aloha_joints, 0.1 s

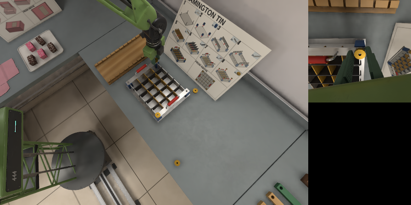R joints -20 53 94 0 33 73, 877 293 914, 0 0 -100, 80 61 0, 29. Torso joints 755. Base. Camera 781 -144 1556, 3 32 -95, 95 -30 -7
[-0.345, 0.922, 1.640, -0.007, 0.581, 1.271, 0.28, 0.755, 0.000, 0.000, 0.000]

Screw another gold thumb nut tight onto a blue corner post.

[-0.345, 0.922, 1.641, -0.006, 0.578, 1.284, 0.33, 0.755, 0.000, 0.000, 0.000]
